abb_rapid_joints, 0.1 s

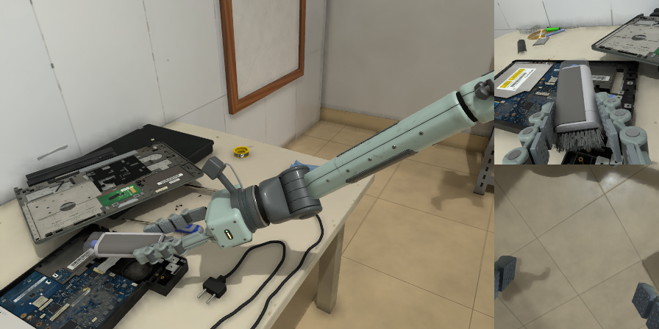R joints 99 5 -85 75 -82 98 -108, 548 90 189, 0 0 -100, 0 100 0, 116. L joints -3 103 -57 64 14 -31 -41, 288 1002 87, 18 92 -35, 98 -20 -1, 43. Torso joints 18. Camera -154 906 465, 85 -12 -50, -17 -98 -5
T_ROB_R: MoveAbsJ [99.4,4.6,-85.1,75.2,-82.3,97.9,-108.4], vmax, fine, tool0;
T_ROB_R: g_MoveTo 116.0;
T_ROB_L: MoveAbsJ [-3.0,103.0,-57.0,64.3,14.2,-30.7,-41.0], vmax, fine, tool0;
T_ROB_L: g_MoveTo 42.6;
Set_torso [17.7];

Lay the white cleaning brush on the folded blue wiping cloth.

T_ROB_R: MoveAbsJ [99.4,4.6,-85.1,75.4,-82.3,97.8,-108.4], vmax, fine, tool0;
T_ROB_L: MoveAbsJ [-1.2,107.6,-58.6,75.1,10.7,-35.0,-37.1], vmax, fine, tool0;
T_ROB_L: g_MoveTo 34.1;
